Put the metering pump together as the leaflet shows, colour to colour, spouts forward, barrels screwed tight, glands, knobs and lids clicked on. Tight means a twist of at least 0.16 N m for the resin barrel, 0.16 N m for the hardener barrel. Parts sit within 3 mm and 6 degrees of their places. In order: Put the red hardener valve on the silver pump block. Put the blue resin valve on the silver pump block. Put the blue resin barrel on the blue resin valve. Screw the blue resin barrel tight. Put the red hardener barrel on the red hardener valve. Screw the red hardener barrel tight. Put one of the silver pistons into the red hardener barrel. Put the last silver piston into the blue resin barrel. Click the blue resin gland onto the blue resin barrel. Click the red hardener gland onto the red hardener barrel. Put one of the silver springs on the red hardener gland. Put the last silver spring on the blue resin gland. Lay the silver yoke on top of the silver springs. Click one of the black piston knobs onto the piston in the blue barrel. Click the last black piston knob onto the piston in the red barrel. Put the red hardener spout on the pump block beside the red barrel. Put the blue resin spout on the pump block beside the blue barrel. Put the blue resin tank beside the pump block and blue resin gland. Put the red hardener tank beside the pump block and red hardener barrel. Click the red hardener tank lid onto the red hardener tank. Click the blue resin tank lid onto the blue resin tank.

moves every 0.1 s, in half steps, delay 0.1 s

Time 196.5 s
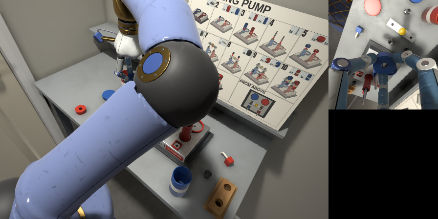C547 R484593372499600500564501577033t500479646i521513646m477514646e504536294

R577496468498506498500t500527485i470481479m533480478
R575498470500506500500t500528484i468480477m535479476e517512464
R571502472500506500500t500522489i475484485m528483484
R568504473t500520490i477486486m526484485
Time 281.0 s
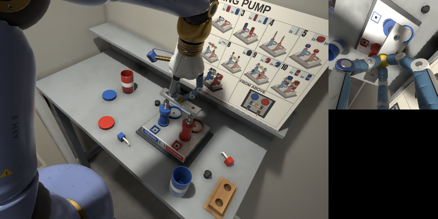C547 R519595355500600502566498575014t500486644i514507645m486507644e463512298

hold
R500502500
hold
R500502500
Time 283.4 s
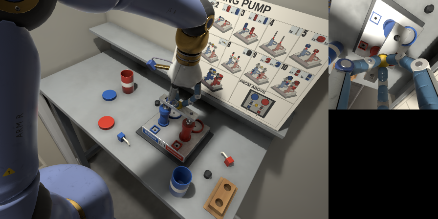C547 R519602355500600502566498575014t500486644i514507645m486507644e463513299

R500502500
hold
R500500500
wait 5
R500498500
R500496500t500510494i482491488m517491489
Rt500500499i494498496m506497496
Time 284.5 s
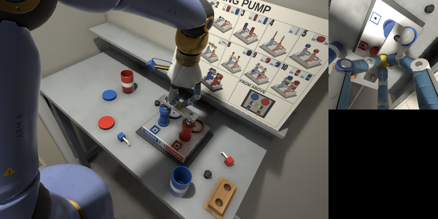C547 R519602355500600502566499575014t500486644i514507645m486507644e464513299

Rt500490502i506505501m494504501
Rt500487503i509507502m491506502
Rt500486504i512508503m489508503
Rt500494502i507504502m494504502
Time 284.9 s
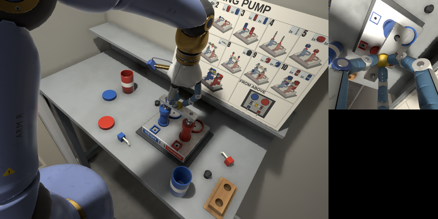C547 R519601355500600502566498575024t500479645i517509645m483509645e463513299

Ri502501501
R500494500
R500488500t500501500
R500476500
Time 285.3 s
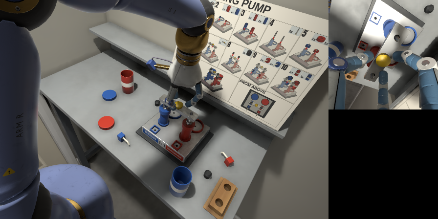C547 R519601355500600502566498575038t500473647i523513647m477513647e463513299

R500464500
R492458513502500498500
R484460530503500496500
R473474551503498496500
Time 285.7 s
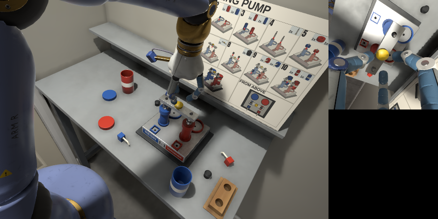C547 R518594356501600503566497575037t500473647i523513647m477513647e462512298

R466492566505498495500
R463504574505498495500
R463506574505498495500
R463506576505498495500
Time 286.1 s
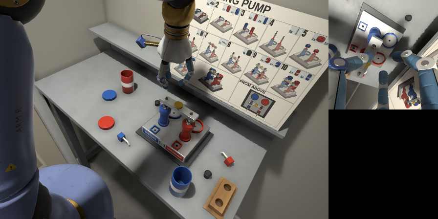C547 R511591369504600505565493576037t500473647i523513647m477513647e461513301

R463508576507500495500
R466518572
R468534566504498499500
R481550550502498498500
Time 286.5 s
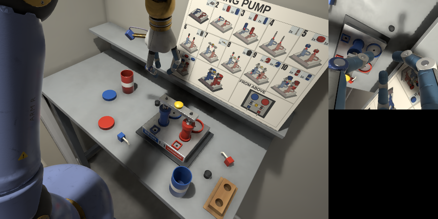C547 R504594384507599508564489576037t500473647i523513647m477513647e460516309

R492558531
R500556516
R503546508
R504532503
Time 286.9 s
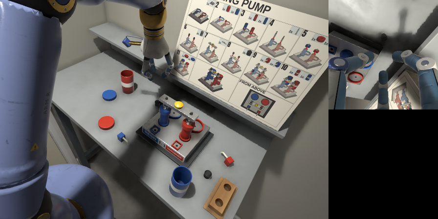C547 R501605392508599509564488576037t500474647i523513647m477513647e462520316

R502520500
R500510500
hold
hold
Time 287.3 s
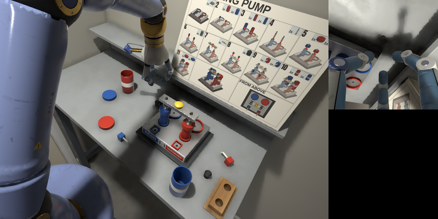C547 R501610393508599509564488576037t500474647i523513647m477513647e462521318

hold
R502504500
R502508500
R502512500
R502512500
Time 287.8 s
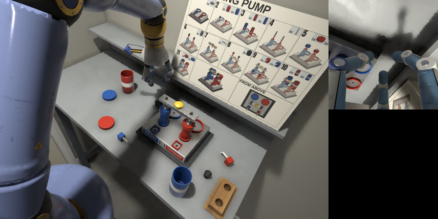C547 R501611393508599509564488576037t500474647i523513647m477513647e463521318

R502512502
R500510502
R500510500
R502510500
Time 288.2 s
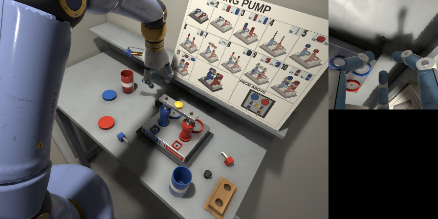C547 R502614393508599509564488576037t500474647i523513647m477513647e463522319

R502512500
R502512502
R500512502
R500510500
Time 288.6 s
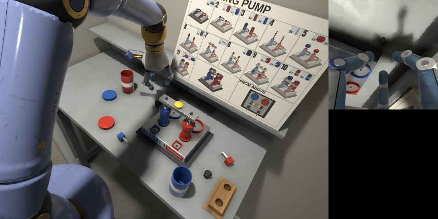C547 R502616394508599509564488576037t500474647i523513647m477513647e464523320

R502510500
R502510500
R502510502
R500510500
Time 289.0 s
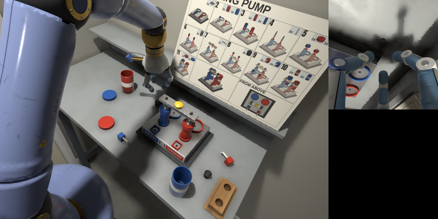C547 R502619394508599509564488576037t500474647i523513647m477513647e464524321

R500510500
R500512500
R502512502
R502512502
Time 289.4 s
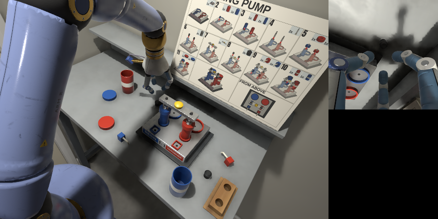C547 R502621394508599509564488576037t500474647i523513647m477513647e464524322

R502510500
R500510500
R500510500
R500512502
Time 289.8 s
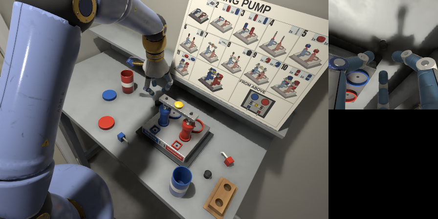C547 R502624394508599510564488576037t500474647i523513647m477513647e465525323

R502512502
R502510500
R502510500
R502510500
